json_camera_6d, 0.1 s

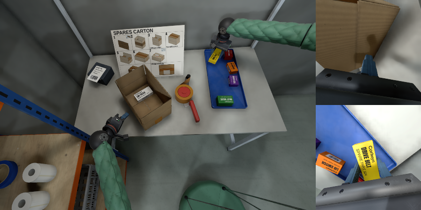R 385 -332 1012, 6 43 90, -83 -48 28, 47. L -172 55 831, 38 -48 79, -43 66 61, 0. Base. Camera 845, -6 -44 -90
{"right": {"position": [0.385, -0.332, 1.012], "rotation": [-0.552, 0.765, -0.332, -0.832, -0.477, 0.284], "gripper": 0.047}, "left": {"position": [-0.172, 0.055, 0.831], "rotation": [0.817, 0.575, -0.046, -0.433, 0.664, 0.609], "gripper": 0.000}, "base": [0.000, 0.000, 0.000]}

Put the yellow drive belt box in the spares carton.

{"right": {"position": [0.368, -0.343, 0.964], "rotation": [-0.574, 0.748, -0.333, -0.817, -0.495, 0.295], "gripper": 0.044}, "left": {"position": [-0.172, 0.056, 0.830], "rotation": [0.817, 0.575, -0.046, -0.433, 0.664, 0.610], "gripper": 0.000}, "base": [0.000, 0.000, 0.000]}
